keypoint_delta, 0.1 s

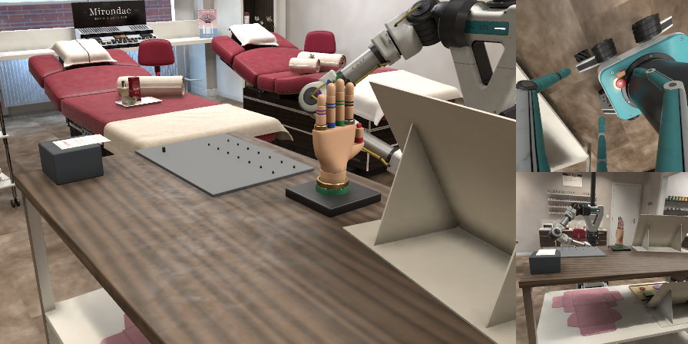R 482 781 1490, 8 100 2, 95 -7 -29, 137, tips 0 -75 200, 65 37 200, -65 37 200. Base. Camera 1285, -1 33 94, 100 2 0

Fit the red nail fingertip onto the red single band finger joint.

R504516499495501502504500499t500500500i500500500m500500500 B500500500
